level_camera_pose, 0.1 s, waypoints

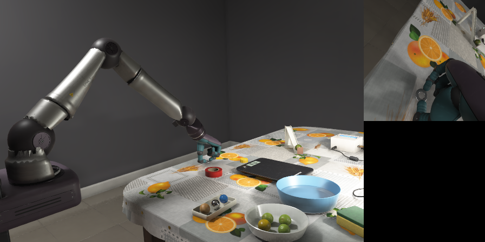R 84 397 1198, 0 100 0, 81 0 58, 11, tips 17 26 107, 18 59 108, 6 45 64, -10 41 58, -22 41 52. Camera 1151, -1 18 98, 100 6 0
R521599549500600500581500558011t500500500i500500500m500500500r500500500l500500500

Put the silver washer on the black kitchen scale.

R521595550500600500581500559009t499500499i501496499m500499502r501499501l501499501
